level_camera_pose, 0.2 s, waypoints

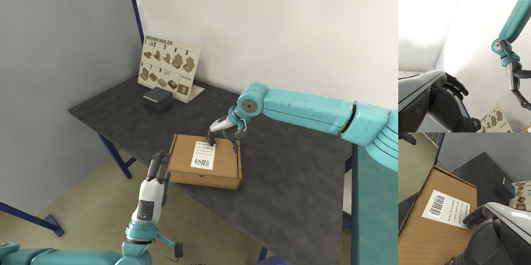R 87 450 365, 20 97 -14, -79 24 56, 82, tips 15 -2 124, 21 95 125, 4 94 125. L -88 378 234, 14 26 96, -3 97 -26, 52, tips 15 -13 124, 21 -80 126, 4 -80 125. Base. Head 4 46. Camera 1376, 0 72 69, 100 0 0
R522612341520597486421524556082t500500500i500500500m500500500 L478594308514526596497597474052t500500500i500500500m500500500 B500500500 E500500

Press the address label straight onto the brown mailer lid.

R522613341521597485421526556084i500501499m500505501 L478594309
